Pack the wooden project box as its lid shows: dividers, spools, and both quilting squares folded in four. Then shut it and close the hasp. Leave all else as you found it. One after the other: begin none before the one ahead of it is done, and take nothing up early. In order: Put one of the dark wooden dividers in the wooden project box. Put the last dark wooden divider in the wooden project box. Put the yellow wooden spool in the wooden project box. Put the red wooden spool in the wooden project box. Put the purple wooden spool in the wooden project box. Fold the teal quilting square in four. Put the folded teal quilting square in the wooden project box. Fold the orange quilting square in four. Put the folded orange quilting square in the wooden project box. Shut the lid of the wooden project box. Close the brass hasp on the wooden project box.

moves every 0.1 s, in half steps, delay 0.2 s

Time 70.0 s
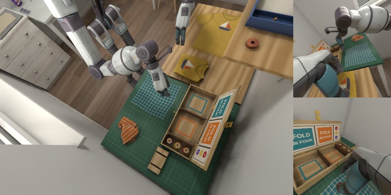C568 R499686331531595498496499400018t521531653i523585655m509554592e386693379 L522667403499600491515509598056t521480653i530404655m506404654e535652539

R501500504
hold
hold
B498499495
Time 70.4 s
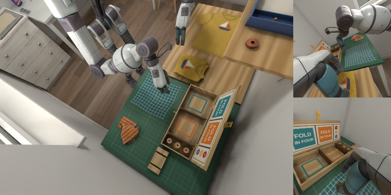C568 R499686332531595498495500400018t521531653i523585655m509554592e386694381 L522668403499600491515509598056t521480653i530404655m506404654e535652539

B492496481
B484493462
B478491448
B476490444
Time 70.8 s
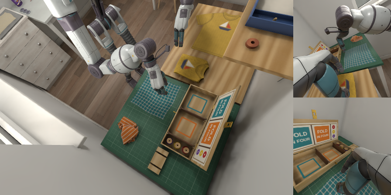C568 R489686328530595497490500401018t521531653i523585655m509554592e378694382 L516668397498600491521509597056t521480653i530404655m506404654e535653533

B479491451
B486494466
hold
hold
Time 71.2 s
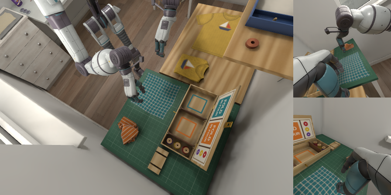C568 R456686320531595493476500403018t521531653i523585655m509554592e356694389 L492667385498600492534508594056t521480653i530404655m506404654e532653516

hold
hold
hold
hold
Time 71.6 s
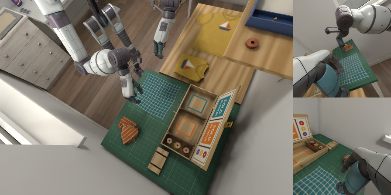C568 R458686320530595492476500403018t521531653i523585655m509554592e356694389 L494668384497600492534509594056t521480653i530404655m506404654e533652516

hold
hold
hold
hold
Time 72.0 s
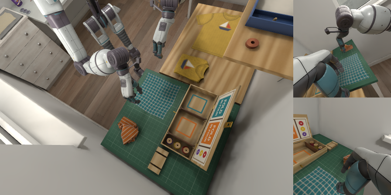C568 R457686320530595492476500403018t521531653i523585655m509554592e356694389 L493668385497600492534509594056t521480653i530404655m506404654e533652516

hold
Lt500501501i500497501m500501500
Lt500509502i498489502m500514493
Lt500521501i495482501m501534472
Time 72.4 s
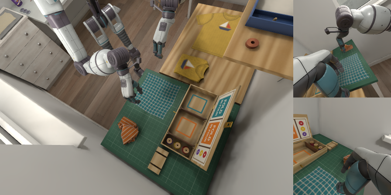C568 R457686320530595492476500403018t521531653i523585655m509554592e356694389 L493667384497600492534509593057t521481653i530403655m506404654e533652516

Lt500526499i493474498m502535455
Lt500522497i494482497m502523453
Lt501514497i497487497m501506473
Lm501503489
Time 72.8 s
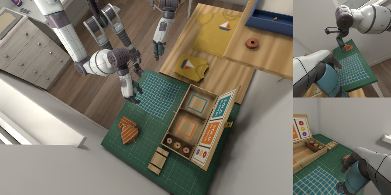C568 R457686320530595492476500403018t521531653i523585655m509554592e356694389 L493668384497600492534509594079t521509653i522375654m508444602e533652516

Lt500503499m500501494
hold
hold
hold
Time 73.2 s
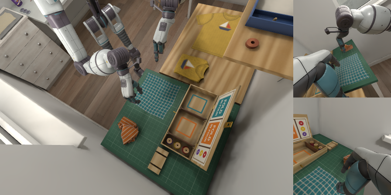C568 R457686320530595492476500403018t521531653i523585655m509554592e356694389 L493668384497600492534509593086t522514652i522371653m508445594e533652516

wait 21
R501504514500500502500t500499500i500501500 L504512479502502500500t500495501i500501500
R504510530501500504500t500495500i499505500 L509524455502504500500t500490502i499504501
R507516543501502506500t500492500i499508500 L514538433504506501500t500487502i499506502
R509516551502502508500t500490500i499510500 L518544420504508501500t500487501i500509502
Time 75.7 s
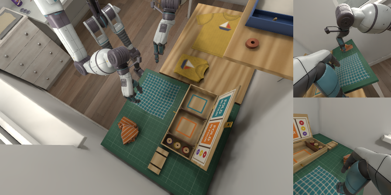C568 R457687323529596493476500403021t521529653i522587655m509554592e356694391 L494670380497600493536508593080t521509653i522373653m508445593e532654511

R510518557502500508500t500490500i499509500 L518550412504510499500t500488500i500510501
R511518559504500507500 L517548408504510499500t500490500i500511500
R509520559504502507500i500503500e511508520 L517548408504510499500t500491499i500509499
R509520559504502507500 L517550410502508500500t500495500i500509500
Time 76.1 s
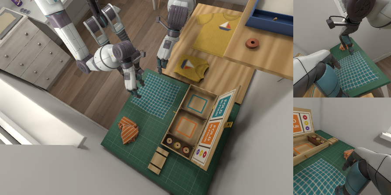C568 R459691335523597494475500403038t521518653i521598655m509554593e359696396 L498680363496600497542504591058t521493653i521385655m508445593e529657494

R509520559502500510500 L519550410502508500500t500496500i500509500
R509518559502500510500 L517550410504508499500t500496500i500505500
R508518556504500507500 L516546415504508499500i500504500
R507518550504500507500 L514542425502508498500t500496500i500504500
